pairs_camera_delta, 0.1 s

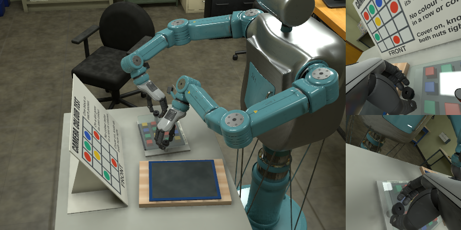R -66 -13 1630, -1 80 60, 80 36 -48, 32, tips 16 23 124, 24 70 125, 6 70 125. L -25 98 1485, -1 80 60, 62 -46 63, 33, tips 15 -23 125, 24 -70 125, 6 -71 126. Base. Camera 1024, 2 -80 -60

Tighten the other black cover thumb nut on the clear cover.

R: position x=-1 y=+0 z=+1 rotation rx=+0.5 ry=-3.2 rz=-1.8 grip=-1 thumb thumb_x=+0 thumb_y=+0 thumb_z=+0 index index_x=+0 index_y=+0 index_z=+0 middle middle_x=+0 middle_y=+0 middle_z=-1 | L: position x=+0 y=+0 z=+0 rotation rx=-0.4 ry=-2.9 rz=-2.0 grip=+1 thumb thumb_x=+0 thumb_y=+0 thumb_z=+0 index index_x=+0 index_y=+0 index_z=+0 middle middle_x=+0 middle_y=+0 middle_z=+0 | base forward=+0 left=+0 turn_left=+0.0
